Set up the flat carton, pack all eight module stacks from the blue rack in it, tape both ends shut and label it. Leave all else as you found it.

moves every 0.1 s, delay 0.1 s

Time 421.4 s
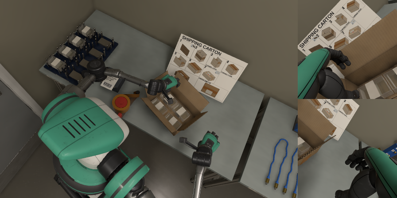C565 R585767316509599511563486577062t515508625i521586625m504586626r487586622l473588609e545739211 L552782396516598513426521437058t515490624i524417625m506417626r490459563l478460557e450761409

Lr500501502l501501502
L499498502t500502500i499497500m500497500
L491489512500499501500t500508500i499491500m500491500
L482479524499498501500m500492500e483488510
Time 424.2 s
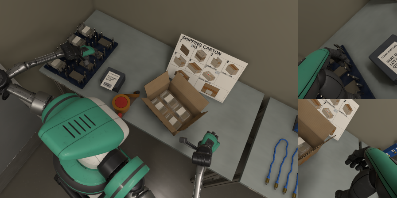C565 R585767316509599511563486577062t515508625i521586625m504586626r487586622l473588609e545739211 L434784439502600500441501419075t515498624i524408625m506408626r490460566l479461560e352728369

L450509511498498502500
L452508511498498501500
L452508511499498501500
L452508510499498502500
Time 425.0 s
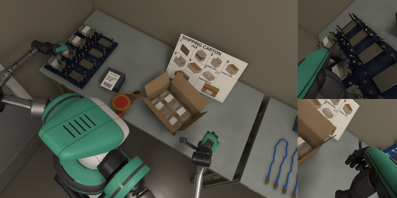C565 R584767316509599511563486577062t515508625i521586625m504586626r487586622l473588609e545740211 L393792447498600496446495416075t515498624i524408625m506408626r490460566l479461560e348730354

L457518509498496502500
L464521508498496503500
L478523505
L490523503499499501500
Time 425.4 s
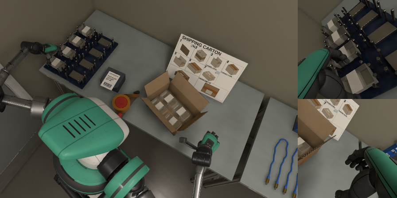C565 R584767316509599511563486577062t515508625i521586625m504586626r487586622l473588609e545739211 L377800451496600493450492414075t515498624i524408625m506408626r490460566l479461560e347732354

L496522501
L497521500
L498518500
L500513500
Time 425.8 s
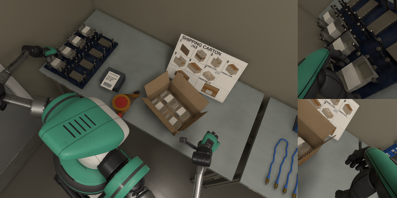C565 R585767316509599511563486577062t515508625i521586625m504586626r487586622l473588609e545739211 L375810451496600492451491413075t515498624i524408625m506408626r490460566l479461560e347734356

L500507500
hold
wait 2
Lt500495500i500505500m500505500
hold
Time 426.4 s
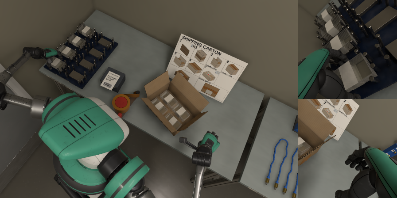C565 R585767316509599511563486577062t515508625i521586625m504586626r487586622l473588609e545739211 L375812451496600492451491413075t515498624i524408625m506408626r490460566l479461560e347735357

Li500505500m500505500
Lt500496500i500505500m500505500
Lt500496500i500505500m500505500
Lt500496500i500505500m500505500
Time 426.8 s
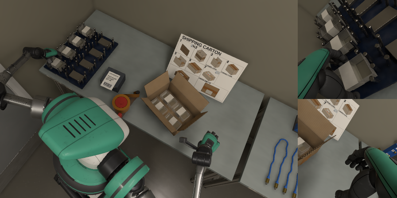C565 R585767316509599511563486577062t515508625i521586625m504586626r487586622l473588609e545739211 L375812451496600492451491413064t515493624i523414625m506414626r490460566l479461560e347735357

Lt499496500i500501500m500505500
Lt499496500m500500499
Lt500496500i500499500
Lt500496500m500499500
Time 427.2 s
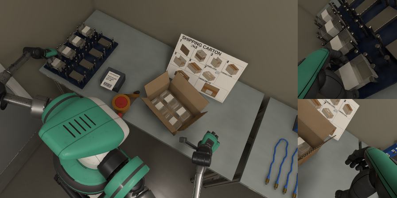C565 R585767316509599511563486577062t515508625i521586625m504586626r487586622l473588609e545739211 L375812451496600492451491413056t515488624i524417625m506417625r490460566l479461560e347735357

Lt500496500
Lt500496500
Lt500496500
Lt500496499i500503500m500503499l500500499
Lt501489499i500507500m500507499r500500497l500500498
Lt501484497i499510499m500510498l501500497
Lr500500497
Lt501483497i499510499m500510498r500500497l501499497
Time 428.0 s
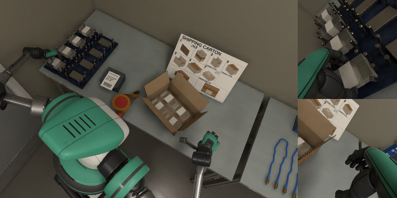C565 R584767316509599511563486577062t515508625i521586625m504586626r487586622l473588609e545739211 L374812451496600492451491413051t515483624i524417625m506417625r490460564l479461558e347735357

Lr500500497
Lr500500497l500500498
Lr500500497l500500498
L500496500
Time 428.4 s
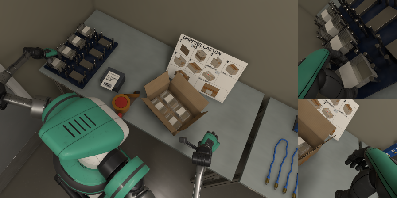C565 R585767316509599511563486577062t515508625i521586625m504586626r487586622l473588609e545739211 L375812451496600492451491413050t515483624i523418625m506418625r490460560l480461555e347735357

L501490500r500499498l500499498
L501484500
L501479500
L501474499r499499498l500499499
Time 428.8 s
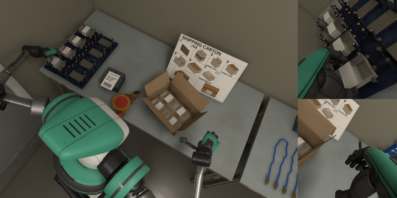C565 R584767316509599511563486577062t515508625i521586625m504586626r487586622l473588609e545739211 L375808451496600492451491413050t515483624i523418625m506418625r491459558l479460552e347734357

L502471499500501500500
L512472497500502500500
L529475493500504500500
L542478489500504500500m500509499r500498499l500499499
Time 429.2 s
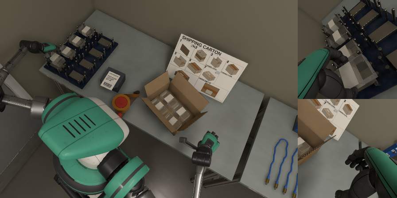C565 R584767316509599511563486577062t515508625i521586625m504586626r487586622l473588609e545739211 L378797450496600493449491414050t515483624i523418625m506418625r490459556l479459552e348732354

L548480488500504500500e501493501
L548483487500503500500
L547486488500503499500
L547488488
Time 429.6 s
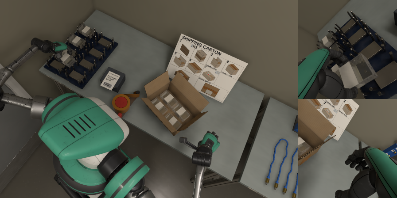C565 R585767316509599511563486577062t515508625i521586625m504586626r487586622l473588609e545739211 L398789445495600493445491417050t515483624i524418625m506418625r490457555l478458551e348728354

L548488489499502500500
L549488489500503500500
L549488488
L548488487500502499500
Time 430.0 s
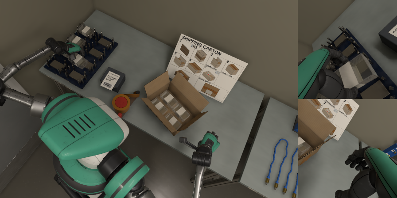C565 R585767316509599511563486577062t515508625i521586625m504586626r487586622l473588609e545739211 L417784440494600493442491419050t515483624i524418625m506418625r490457555l478458551e350725360

L548487486499503499500e507505527
L549488486500503500500
L549488487500503500500
L549490487500503500500
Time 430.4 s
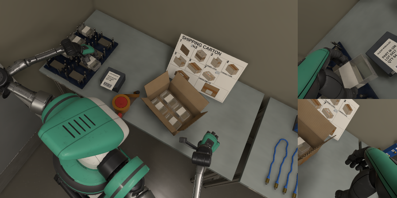C565 R584767316509599511563486577062t515508625i521586625m504586626r487586622l473588609e545739211 L438779435494600493439491421050t515483624i524418625m506418625r490457555l478458551e353726371

L549491487500503499500
L550491487500503499500
L551491488500503500500
L552491489500503500500
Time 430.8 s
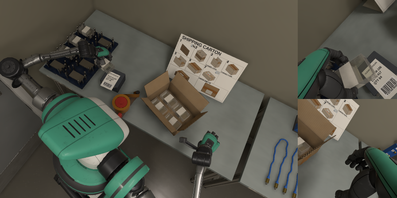C565 R584767316509599511563486577062t515508625i521586625m504586626r487586622l473588609e545739211 L458775429494600493436491424050t515483624i524418625m506418625r490457555l478458551e361733389

L552492489500503500500
L552493489500503500500e559538540
L552493488500503500500
L552492487500503499500
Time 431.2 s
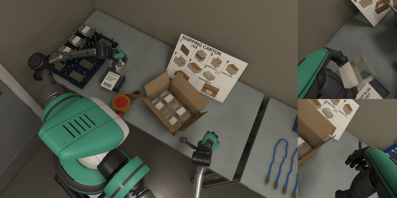C565 R585767317509599511563486577062t515508625i521586625m504586626r487586622l473588609e545739211 L477773426494600493433491426050t515483624i524418625m506418625r490457555l478458551e383751408

L551493487500503499500
L539494490501503500500
L519497495
L504499499
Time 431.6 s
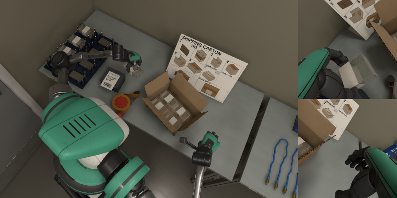C565 R585767316509599511563486577062t515508625i521586625m504586626r487586622l473588609e545739211 L497770421494600493430491429050t515483624i523418625m506418625r490457555l478458551e406757416

L499500500500500499500
hold
L510499497
L529498492500502500500
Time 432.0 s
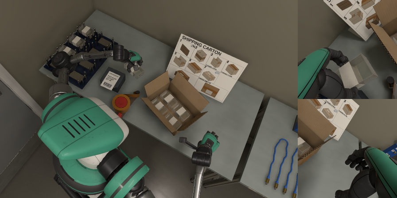C565 R584767316509599511563486577062t515508625i521586625m504586626r487586622l473588609e545739211 L498770420494600494430491429050t515483624i523418625m506418625r490457555l478458551e408757416

L544498487500503500500
L550497484500504500500
L547497482500503500500
L543499479501502500500e542495495
